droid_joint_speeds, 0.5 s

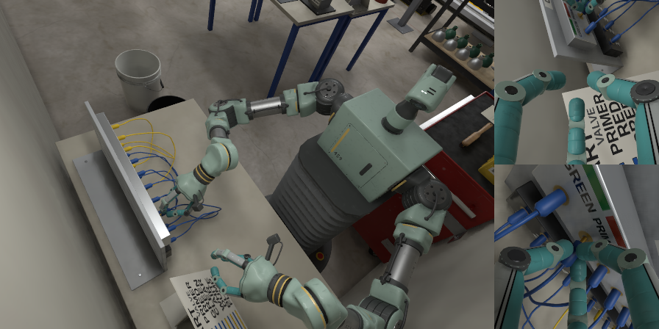R joints 62 32 -52 105 66 -106 144, 658 -178 195, 72 2 -69, 37 -85 36, 8, tips 0 -13 146, 7 4 143, -12 9 147. L joints 72 28 -41 87 111 -87 64, 631 51 328, 34 -76 -56, -88 -5 -47, 26, tips 0 21 147, 18 -11 147, -19 -10 147. Torso joints 361. Base. Camera 790 150 1018, -44 -35 -83, -81 55 20

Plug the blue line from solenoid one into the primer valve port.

[0.00, 0.00, 0.00, 0.00, 0.00, 0.00, 0.00, 0.86, 0.000, -0.022, 0.004, 0.015, 0.010, 0.003, -0.022, 0.013, 0.004, 0.00, 0.00, 0.00, 0.01, 0.00, 0.00, 0.00, 0.82, 0.000, 0.000, 0.000, 0.000, 0.000, 0.000, 0.000, 0.000, 0.000, 0.000, 0.000, 0.000, 0.000]
